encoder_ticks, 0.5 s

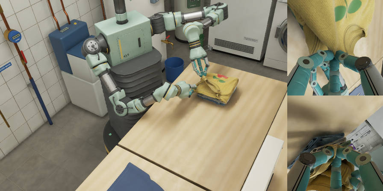R joints 42 -1 -38 93 105 -99 -29, 429 185 859, -20 85 -49, -40 39 83, 0, tips 0 -7 148, 4 7 147, -7 7 148. L joints 104 63 -94 143 98 -97 -39, 436 248 938, 53 -6 -85, 75 50 43, 1, tips 0 8 148, 8 -6 148, -6 -5 149. Torso joints 269. Base. Camera 1389 -596 1900, -68 33 -65, 51 85 -9
2525,2033,1613,3109,3241,925,1713,0,0,-7,148,4,7,147,-7,7,148,3226,2766,973,3673,3163,947,1601,1,0,8,148,8,-6,148,-6,-5,149,269,0,0,2048

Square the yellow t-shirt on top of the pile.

2545,2041,1602,3111,3252,932,1881,4,0,9,140,-10,-6,136,9,-5,137,3227,2766,973,3673,3165,947,1601,5,0,-9,140,-8,5,137,12,7,136,268,0,0,2048
